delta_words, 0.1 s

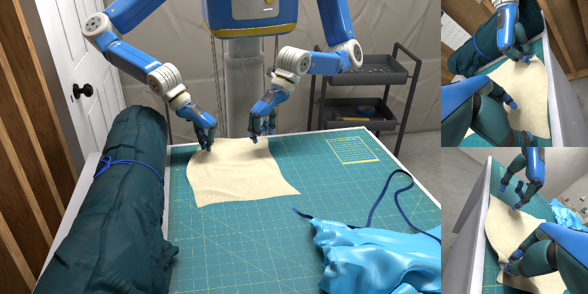R -71 530 858, 0 100 0, 88 0 -47, 0, tips 15 42 125, 17 55 127, 6 45 63. L 95 510 875, 1 100 0, 76 -1 64, 29, tips 15 -16 124, 15 -77 125, 6 -44 74. Camera 547, -3 53 85, 100 5 0

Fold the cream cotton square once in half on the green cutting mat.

R right 1 up 3 near 1 tipaway 0t501519493i503477491m500500500 L left 10 down 8 away 7 ccw 1 close 1t500499500i501499500m500500500
